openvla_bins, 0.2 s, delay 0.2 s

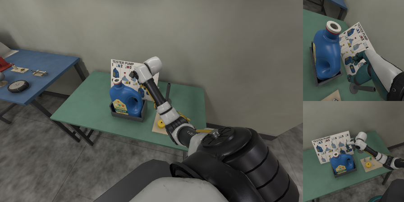R -56 -100 759, 0 65 76, -48 -67 57, 40, tips 14 20 124, 24 74 125, 7 75 125, -10 40 66, -21 39 59. Base. Head -36 49. Camera 804, 0 -65 -76

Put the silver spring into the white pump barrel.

158 150 135 128 128 128 104 128 128 128 128 128 128 128 128 128 128 128 128 128 128 128 128 128 128 128 128
